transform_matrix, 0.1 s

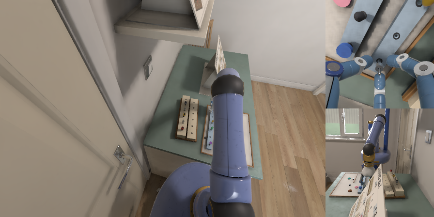R 628 -1 47, 0 0 -100, 0 100 0, 25, tips 0 -20 146, 18 10 147, -18 10 146. Base. Camera 11 172 781, 57 17 -80, 28 -96 0
matrix: -1.000 -0.003 0.001 0.628 -0.003 1.000 -0.002 -0.001 -0.001 -0.002 -1.000 0.047; gripper: 0.025; thumb: 0.000 -0.020 0.146; index: 0.018 0.010 0.147; middle: -0.018 0.010 0.146
base: 0.000 0.000 0.000

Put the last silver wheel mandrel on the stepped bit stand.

matrix: -1.000 -0.003 0.002 0.629 -0.003 1.000 -0.002 -0.001 -0.002 -0.002 -1.000 0.048; gripper: 0.015; thumb: 0.000 -0.015 0.146; index: 0.013 0.007 0.147; middle: -0.014 0.008 0.146
